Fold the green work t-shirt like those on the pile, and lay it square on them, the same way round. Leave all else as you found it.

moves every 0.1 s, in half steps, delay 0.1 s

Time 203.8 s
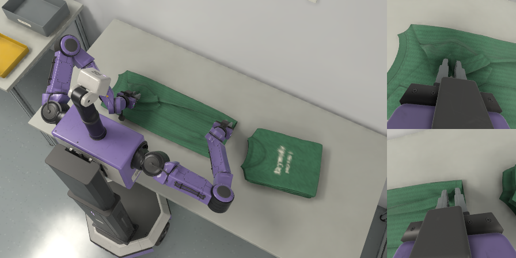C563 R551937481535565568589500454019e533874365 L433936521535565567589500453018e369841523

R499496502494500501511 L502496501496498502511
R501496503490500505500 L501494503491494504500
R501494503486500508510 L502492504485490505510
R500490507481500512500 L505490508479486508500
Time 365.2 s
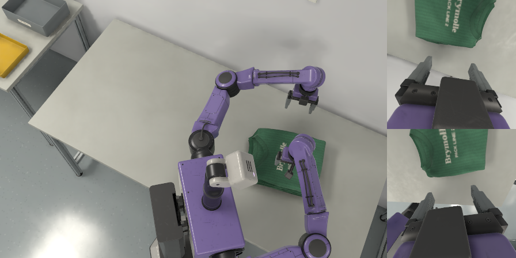C563 R603868398502600509597500475092e608836312 L619868464498600493403500525091e542842477

hold
hold
hold
hold
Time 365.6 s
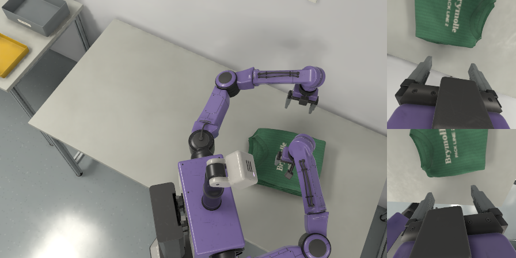C563 R603868398502600509597500475092e608836312 L619868464498600493403500525091e542842477

done
